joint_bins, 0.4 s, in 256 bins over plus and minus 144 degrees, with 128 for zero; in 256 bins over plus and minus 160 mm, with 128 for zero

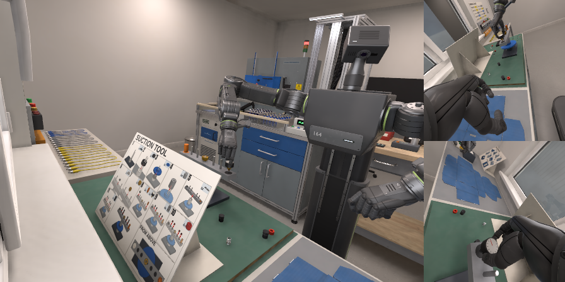R joints 112 61 -123 114 91 -36 3, 503 -197 994, 3 -1 -100, 68 73 1, 16, tips 14 19 104, 14 57 105, 6 38 53, -9 36 47, -18 36 43. L joints 67 71 -72 113 107 -57 -17, 440 211 982, -21 -15 -96, -57 82 0, 17, tips 14 -19 90, 14 -60 92, 5 -37 62, -8 -34 55, -18 -33 50. Torso joints 739. Base. Camera 1056 289 1273, -66 -70 -27, -74 67 8

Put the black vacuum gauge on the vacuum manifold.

127 128 128 128 127 129 128 3 128 128 128 128 128 128 128 128 128 128 128 128 128 128 128 128 128 128 128 128 128 128 55 128 128 128 128 128 128 128 128 128 128 128 128 128 128 128 128 128 128 128
